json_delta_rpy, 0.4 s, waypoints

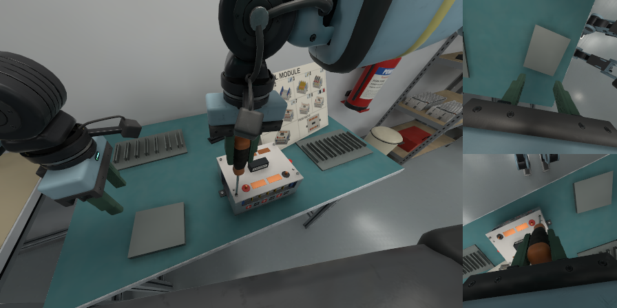R 385 -60 251, -2 3 -100, -3 100 3, 29. L 371 194 192, -1 0 -100, -98 -21 1, 52. Base. Head -9 47. Camera 185 -12 477, 67 -10 -73, -15 -99 0

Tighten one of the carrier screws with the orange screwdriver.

{"right": {"position": {"x": -0.6, "y": 3.0, "z": -5.0}, "rotation": {"roll": -1.0, "pitch": 0.4, "yaw": -52.7}, "grip": 0.00}, "left": {"position": {"x": 0.4, "y": 0.1, "z": 0.1}}, "base": {"forward": 0.0, "left": 0.1, "turn_left": 0.0}}
